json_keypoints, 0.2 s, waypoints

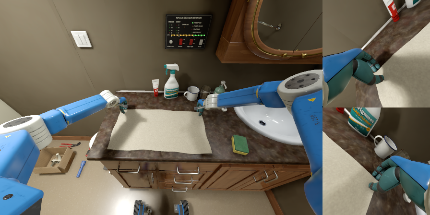R 686 -256 836, 0 0 -100, 100 -4 0, 22, tips 14 28 124, 21 66 125, 4 65 125. L 708 255 836, 0 -1 -100, -100 4 0, 23, tips 15 -28 124, 21 -67 125, 4 -66 125. Base. Head 0 46. Camera 131 0 1453, 70 0 -72, 0 -100 0
{"right": {"points": [685.7, -256.4, 956.3, 664.8, -255.5, 836.2, 707.1, -257.2, 836.3], "thumb": [14.4, 28.1, 124.3], "index": [21.4, 66.3, 125.1], "middle": [3.8, 64.5, 125.4]}, "left": {"points": [707.8, 255.7, 956.0, 686.4, 256.0, 836.0, 729.4, 254.1, 836.1], "thumb": [15.0, -28.2, 124.3], "index": [21.2, -66.6, 125.0], "middle": [4.4, -65.9, 125.0]}, "base": [0.0, 0.0, 0.000], "head": [0.000, 0.798]}

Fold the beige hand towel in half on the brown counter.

{"right": {"points": [682.9, -256.3, 951.8, 665.7, -255.6, 831.8, 700.4, -257.0, 831.8], "thumb": [15.5, 31.9, 124.4], "index": [21.4, 63.0, 125.0], "middle": [3.8, 59.5, 125.4]}, "left": {"points": [705.0, 255.8, 951.4, 686.8, 256.0, 831.4, 723.1, 254.4, 831.4], "thumb": [15.0, -32.2, 124.3], "index": [21.2, -62.6, 125.0], "middle": [4.4, -62.7, 124.9]}}
